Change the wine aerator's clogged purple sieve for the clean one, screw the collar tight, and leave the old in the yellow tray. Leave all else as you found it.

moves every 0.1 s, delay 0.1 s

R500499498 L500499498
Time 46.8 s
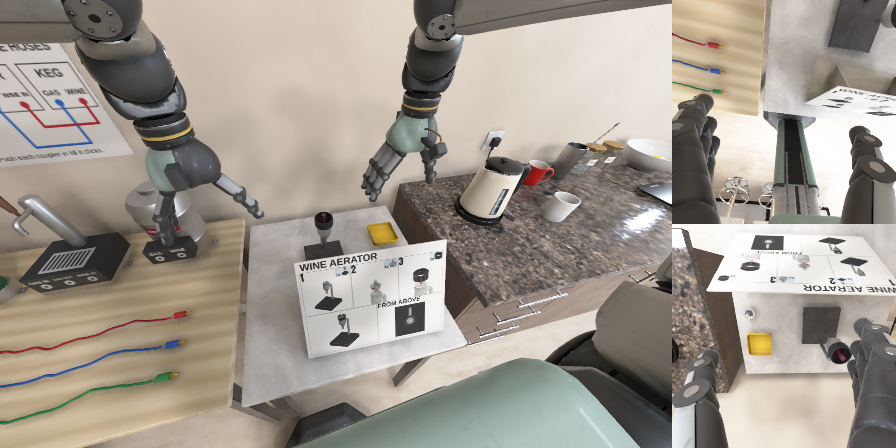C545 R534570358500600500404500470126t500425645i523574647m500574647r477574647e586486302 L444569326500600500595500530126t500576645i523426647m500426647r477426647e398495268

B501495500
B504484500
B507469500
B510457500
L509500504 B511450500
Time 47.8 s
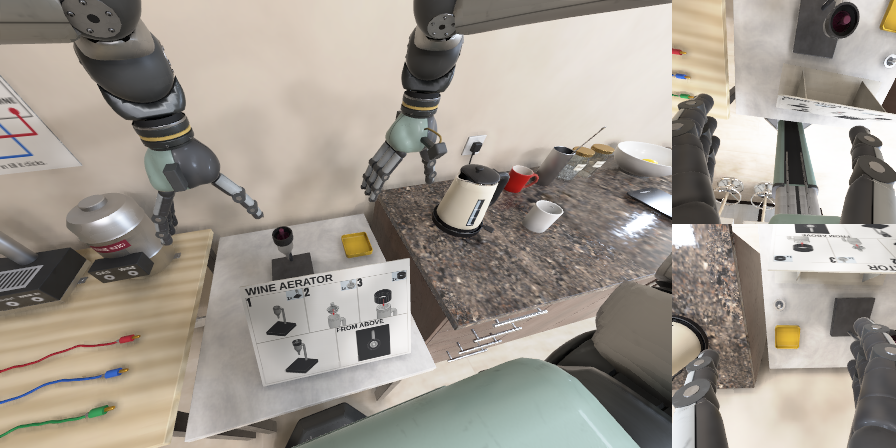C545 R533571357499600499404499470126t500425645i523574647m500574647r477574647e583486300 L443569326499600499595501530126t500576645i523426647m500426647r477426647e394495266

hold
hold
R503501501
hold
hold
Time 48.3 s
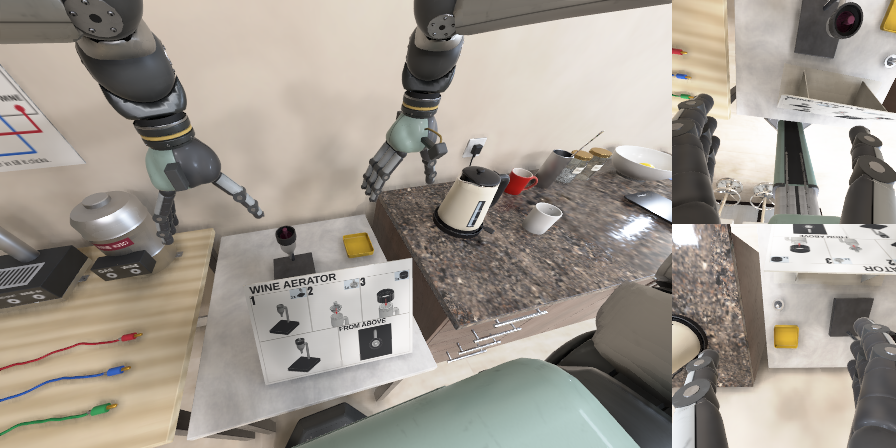C545 R534570358500600500404500470126t500425645i523574647m500574647r477574647e587486302 L444569327500600500595500530126t500576645i523426647m500426647r477426647e398495269

hold
hold
hold
hold
Ri500503499r500503499
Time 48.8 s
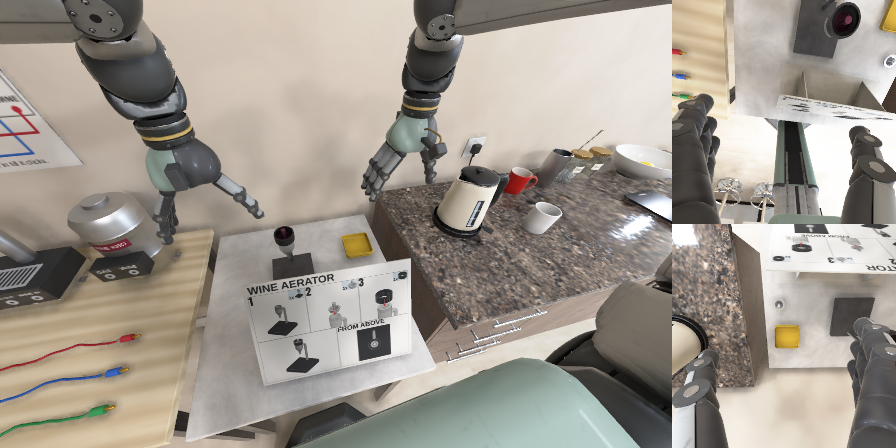C545 R534570357500600500404500470126t500425645i523574647m500574647r477574647e587486302 L444569327500600500595500530126t500576645i523426647m500426647r477426647e398495268

Ri500511495r500511495
Ri500517491r500517491
Ri500520489r500520489
Ri500514491r500514491
Ri500513490r500513490
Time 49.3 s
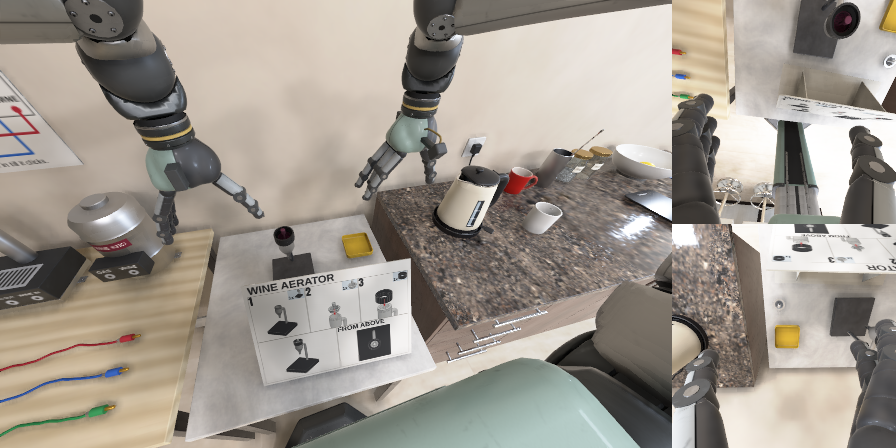C545 R534570358500600500404500470126t500425645i523592637m500574647r477592637e586486302 L444569327500600500595500530126t500576645i523426647m500426647r477426647e398495268

Ri500506495r500506495
Ri500509492r500509492
Ri500506494r500506494
R506497498501502501500t500504500m500496500 L502504503500502500500t500496500i500504500m500504500r500504500
R516492498502504503500t500507500m500493500 L506511509500506500500t500493500i500508500m500508500r500507500e511498507
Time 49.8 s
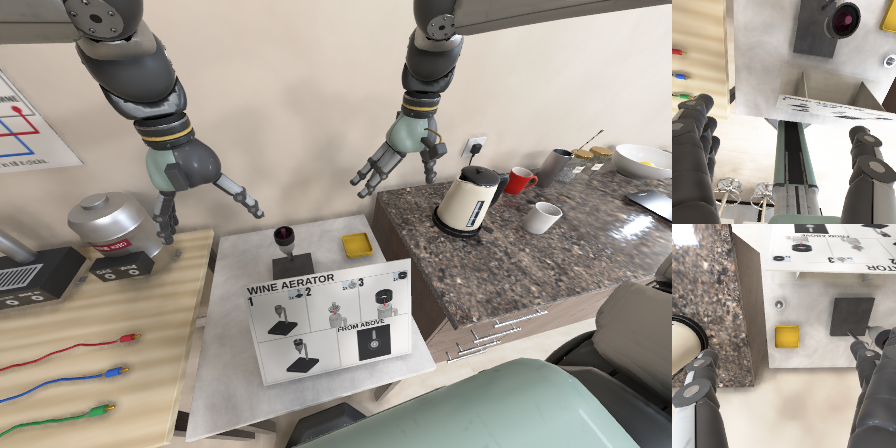C545 R534570357500600500404500471126t500424645i523600632m500574647r477600632e586486302 L444569327500600500596500529126t500576645i523426647m500426647r477426647e398495268

R527488497504507506500t500510500m500490500 L509519518500510500500t500490500i500510500m500510500r500510500e519495510
R537485494505509509500t500511500m500490500 L512524526500513500500t500489500i500510500m500510500r500511500e522502518
R540487490505510512500t500510500m500489500 L513528529501515500500t500490500i500510500m500510500r500511500
R537491488505511513500t500508500m500489500e552527467 L513531530501516500500t500492500i500511500m500511500r500511500
R528496487505510514500t500506499m500489499e545528467 L512532530501516500500t500494500i500511500m500511500r500510500
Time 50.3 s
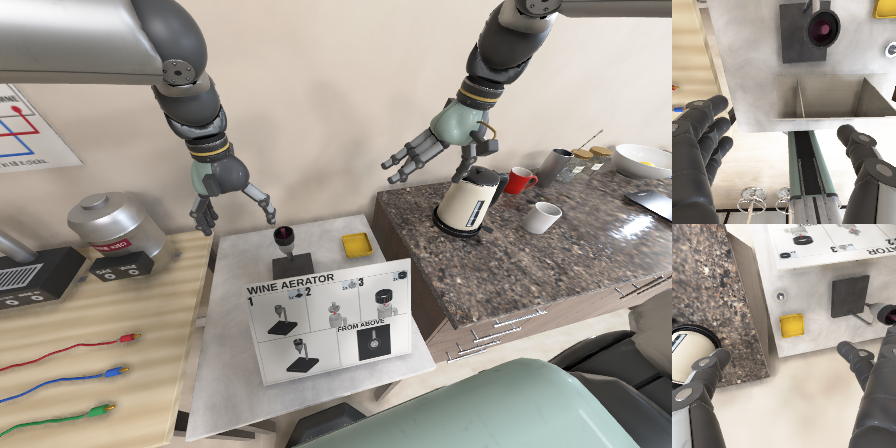C545 R550564355484598509402485485103t500438646i523598633m500559647r477598633e607493291 L449582340500600499600500508103t500562645i523441647m500441647r477441647e406496276

R521498486504509514500t500506499m500489499e541533469 L511533529501517500500t500494500i500504500m500504500r500504500
R515502487503509514500t500506500m500489500e536539475 L510533528501517500500t500494500i500504500m500504500r500504500
R510505489502508515500t500507500m500489500e533548483 L510532528501517499500t500499500i500501500m500501500r500501500
R505508492501507515500t500508500m500488501e528554494 L510528525501514499500t500496501i500506500m500506500r500506500
R501510495500507513500t500509500m500488500 L508522521501511500500t500501499i500501500m500501500r500501500
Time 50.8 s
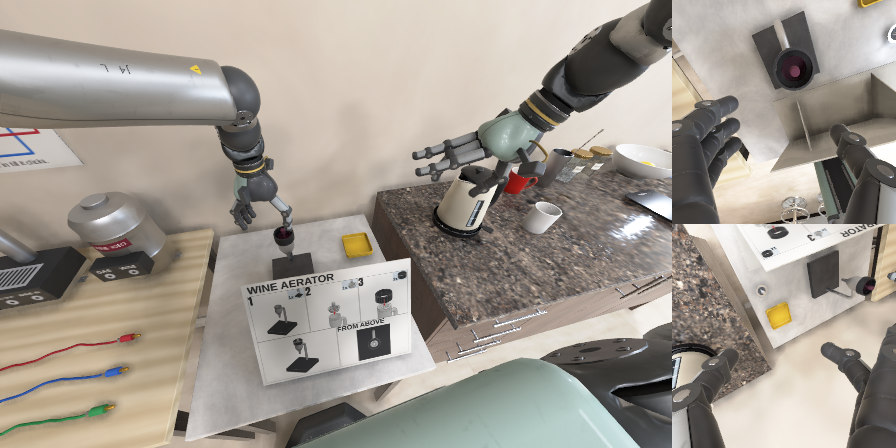C545 R560565350459589519409459500079t500446645i523598633m500543647r477598633e630515276 L455599356500600499597500476089t500556646i523449647m500449647r477449647e419506290

R496510498499507512500t500509500m500488500 L507517517501510500500t500497499r500501500
R490511500497506511500t500509500m500488500 L505513513501508500500t500496499i500501500m500501500r500501500
R484512503496506511500t500509500m500495500 L503510509501506500500t500486500i500506500m500506500r500506500
R481514506494507509500t500509500m500495500 L502507505500504500500t500498500i500499500m500499500r500499500
R477517510491508507500t500510500m500497500 L501503501i500498500m500498500
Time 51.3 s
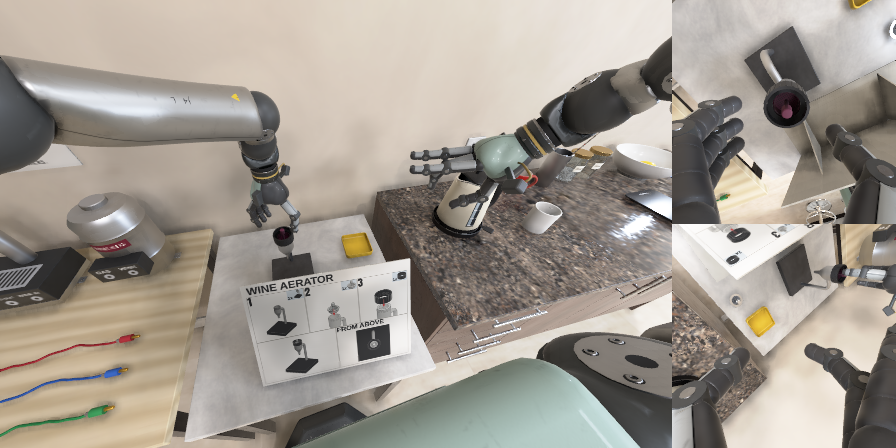C545 R554572351443579521421440513053t500458645i523598633m500528647r477598633e636541279 L458608364500600499592500462078t500549645i523453647m500453647r477453647e427513296

R474520514489509505500t500511500e484543549 Le504503502
R478516513491507502500t500512500e484528540 Le502502501
R485508509495504499500t500506499i500504497m500490498r500504497e488505525 Le502502501
R490504504496502498500t500501500i500504496m500499500r500504496e492497516
R491504502496502498500t500502500i500504496m500501500r500504496e491495516 Le502501501
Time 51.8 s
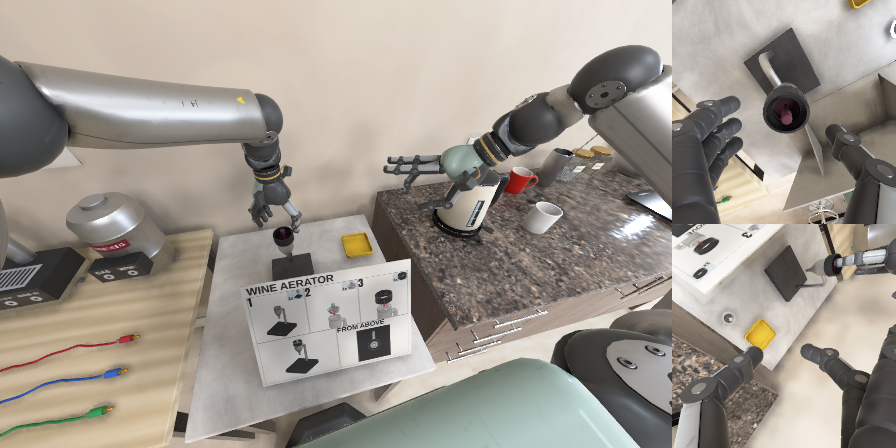C545 R544580357442580516427440532034t500470645i523599632m500522646r477599632e631553295 L459609364500600499592500461083t500551645i523450647m500450647r477450647e429514296

R491505504496503498500t500503500e491497515
R491505506496503498500e490496516 Le503502501
R488507507495503497500e488493519 Le503503501
R482511510493504494500e481487526
R477513513491505492500e475480532
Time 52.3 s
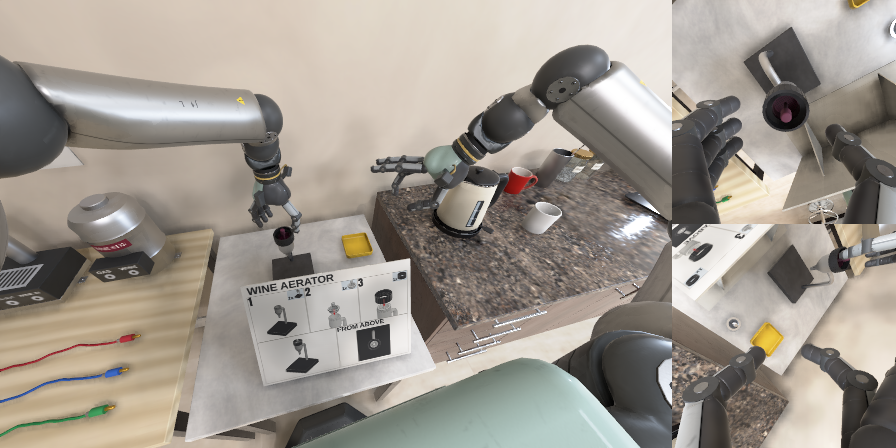C545 R539584361446584511426447541034t500473645i523602629m500525646r477602629e626550304 L459609365500600499592500461083t500551645i523450647m500450647r477450647e429514297

R475514514491506490500e467475535
R476516514491506487500e463473535
R479517512491506486500e458468532
R482516511492507485500e456468528
R482514513495507484500e452472526
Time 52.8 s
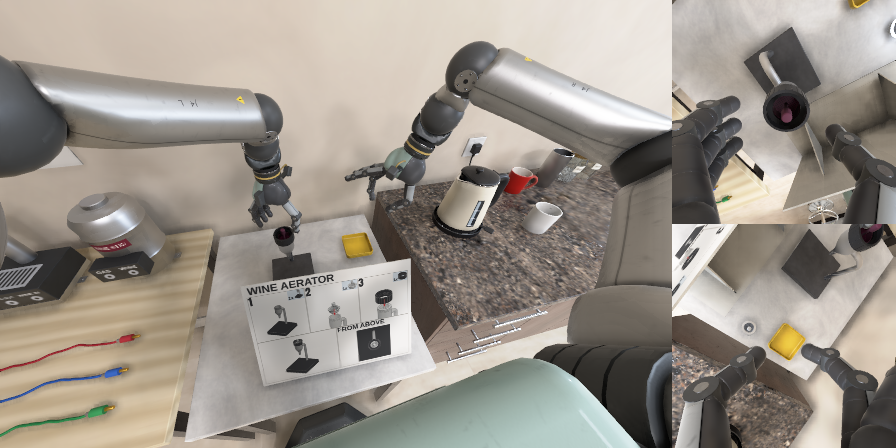C545 R527593369467594499422473557034t500473645i523602629m500525646r477602629e608536321 L459609364500600499592500461083t500551645i523450647m500450647r477450647e429514297

R477515516496507484500e442475527
R475513518498506485500e439477523
R477510517501505486500e443480516
R483506515502504489500e451483510
R488502512503503492500e461486505
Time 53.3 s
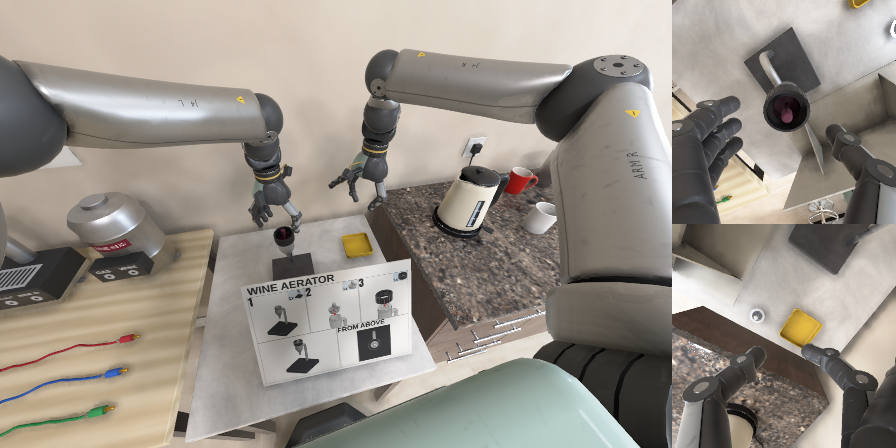C545 R517600378494600497425497566034t500473645i523602629m500525646r477602629e580523332 L459609364500600499592500461083t500551645i523450647m500450647r477450647e429514296

R493500507503501495500e474491502
R498499502
hold
hold
hold
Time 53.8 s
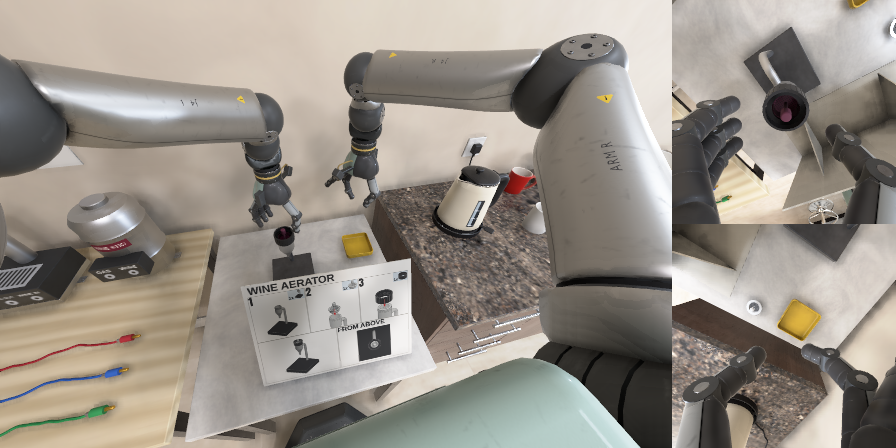C545 R514600382500600500426500567034t500473645i523602629m500525646r477602629e569518333 L459608364500600499592500461083t500551645i523450647m500450647r477450647e429513297

hold
hold
R498499497 L498499497
hold
R499499497
hold
